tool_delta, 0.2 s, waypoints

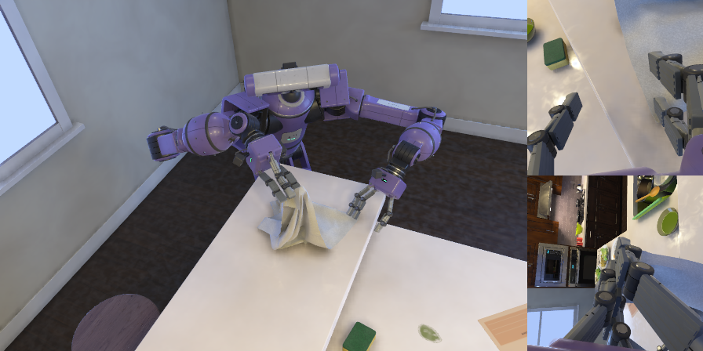R -12 806 832, 47 34 -81, -20 94 28, 0. L 223 1071 955, -57 61 -54, -69 0 72, 85. Camera 1111, -7 66 75, 100 10 0

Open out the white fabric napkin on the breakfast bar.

R500500500 L504499495500499501499
